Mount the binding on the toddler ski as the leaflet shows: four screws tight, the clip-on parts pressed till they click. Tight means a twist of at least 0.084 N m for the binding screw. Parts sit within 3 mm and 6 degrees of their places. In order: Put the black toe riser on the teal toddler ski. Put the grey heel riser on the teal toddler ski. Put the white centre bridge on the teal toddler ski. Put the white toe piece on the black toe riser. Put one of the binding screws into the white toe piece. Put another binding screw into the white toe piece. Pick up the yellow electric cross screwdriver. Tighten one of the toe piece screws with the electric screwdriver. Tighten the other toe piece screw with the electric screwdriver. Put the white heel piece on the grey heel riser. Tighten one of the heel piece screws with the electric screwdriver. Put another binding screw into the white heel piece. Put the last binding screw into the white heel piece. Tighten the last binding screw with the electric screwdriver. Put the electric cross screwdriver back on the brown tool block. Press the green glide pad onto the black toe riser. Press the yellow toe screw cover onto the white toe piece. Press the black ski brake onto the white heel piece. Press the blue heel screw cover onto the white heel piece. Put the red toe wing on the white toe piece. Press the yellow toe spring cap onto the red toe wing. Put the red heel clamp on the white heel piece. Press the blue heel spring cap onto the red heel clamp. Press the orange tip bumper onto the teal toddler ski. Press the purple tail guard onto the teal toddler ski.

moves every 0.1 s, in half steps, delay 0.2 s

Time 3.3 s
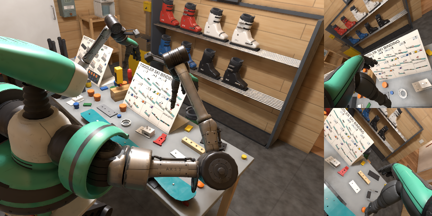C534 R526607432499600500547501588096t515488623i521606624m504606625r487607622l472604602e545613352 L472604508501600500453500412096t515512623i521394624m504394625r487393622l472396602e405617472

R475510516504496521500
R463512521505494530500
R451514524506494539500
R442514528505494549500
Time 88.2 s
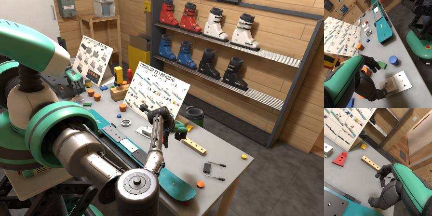C534 R523660430500600500571500571056t515511624i524582625m506583625r490540566l479539560e496608327 L373683570502600500417501555055t515488624i524418625m506418626r490460566l478461560e322614514

hold
L500500500
hold
L500502500
L504510500
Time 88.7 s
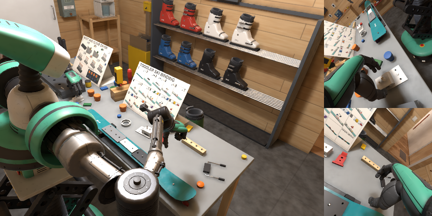C534 R523660430500600500571500571056t515511624i524582625m506583625r490540566l479539560e496608327 L371687571501600500420501560055t515488624i524419625m506418626r490460566l478461560e325615516

L511522498
L509534499e514502508
L503538501
L500534500
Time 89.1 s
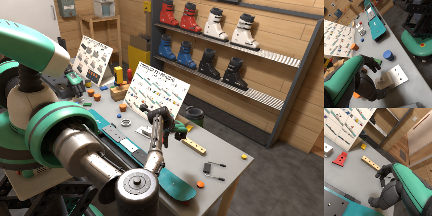C534 R523660430500600500571500571056t515511624i524582625m506583625r490540566l479539560e496608327 L372690571501600500420501560055t515488624i524419625m506418626r490460566l478461560e326616516

L499528498
L499514498
L500504500
hold
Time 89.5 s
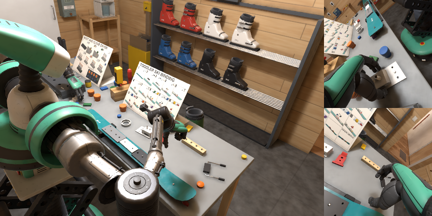C534 R523660430500600500571500571056t515511624i524582625m506583625r490540566l479539560e496608327 L372697571501600500420501560055t515488624i524419625m506418626r490460566l478461560e328617518

Lt500497500i500503500m500503500
Lt500492500i500508500m500509500
Lt500488500i500512500m500512500
Lt500489500i500512500m500512500
Lt500498500i500502500m500500499
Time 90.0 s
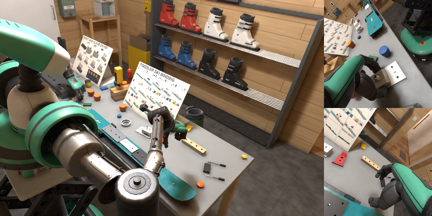C534 R523660430500600500571500571056t515511624i524582625m506583625r490540566l479539560e496608327 L372697571501600500420501560044t515483625i524424626m506424626r490460566l478461560e328617518

Lt501491498i499503499m500504498r500500499l501500499
Lt502480495i499507497m500508496r500500497l501500497
Lt502473493i499512497m500513496
Lt502475493i499513497r500500497l501500497
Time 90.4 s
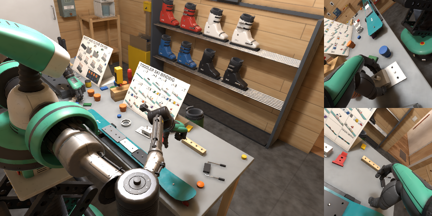C534 R523660430500600500571500571056t515511624i524582625m506583625r490540566l479539560e496608327 L372697571501600500420501560038t515480625i524427626m506427625r490460566l479461559e328617518

Lt502475493i499514497m499514496r500500497l501500497
Lr500500497
Lr500500497l500500498
Lr500500497l500500498
R500496500 L500496500
